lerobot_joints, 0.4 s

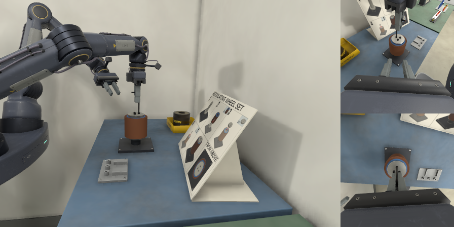R joints -16 65 49 48 -56 96 -138, 551 75 214, 0 1 -100, 16 -99 -1, 4. L joints -8 8 -33 115 51 52 65, 445 222 223, 45 -65 -61, -82 -57 0, 30. Torso joints 511. Base. Camera 520 -819 363, 19 96 -23, 98 -19 4
{"right_j1.pos": -16.2, "right_j2.pos": 65.2, "right_j3.pos": 48.9, "right_j4.pos": 48.2, "right_j5.pos": -56.2, "right_j6.pos": 95.8, "right_j7.pos": -137.7, "right_grip.pos": 4, "left_j1.pos": -8.4, "left_j2.pos": 8.3, "left_j3.pos": -33.1, "left_j4.pos": 115.5, "left_j5.pos": 50.5, "left_j6.pos": 52.3, "left_j7.pos": 65.2, "left_grip.pos": 27, "t1.pos": 511.2, "forward.pos": 0.0, "left.pos": 0.0, "turn_left.pos": 0.0}

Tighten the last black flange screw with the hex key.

{"right_j1.pos": -19.0, "right_j2.pos": 64.8, "right_j3.pos": 42.7, "right_j4.pos": 46.3, "right_j5.pos": -51.8, "right_j6.pos": 94.6, "right_j7.pos": -87.2, "right_grip.pos": 0, "left_j1.pos": -8.4, "left_j2.pos": 8.4, "left_j3.pos": -33.1, "left_j4.pos": 115.5, "left_j5.pos": 50.7, "left_j6.pos": 52.3, "left_j7.pos": 64.9, "left_grip.pos": 27, "t1.pos": 512.1, "forward.pos": 0.0, "left.pos": -0.1, "turn_left.pos": 0.0}
